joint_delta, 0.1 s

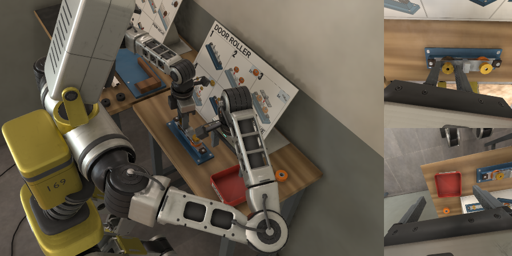R joints 75 51 -53 124 -83 116 -108, 347 -205 182, 0 0 -100, 0 100 0, 110. L joints 83 29 -88 111 84 -91 -112, 378 68 64, 0 0 -100, -25 -97 0, 33. Torso joints 326. Base. Camera -83 -646 970, 38 55 -74, 83 -56 1

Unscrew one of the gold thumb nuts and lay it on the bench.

L500500500500500500500487
